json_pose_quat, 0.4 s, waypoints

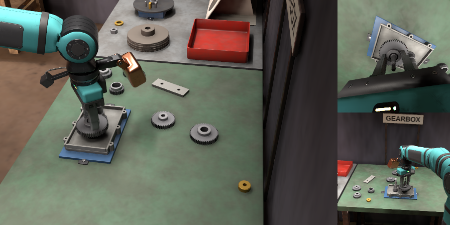R 568 -175 907, 0 0 -100, 0 100 0, 38. Camera 379 -986 1563, 35 70 -62, 89 -46 -1
{"arm": {"position": [0.568, -0.175, 0.907], "rotation": [0.002, 0.000, -1.000, -0.001], "gripper": 0.038}}

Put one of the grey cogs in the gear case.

{"arm": {"position": [0.568, -0.175, 0.900], "gripper": 0.028}}
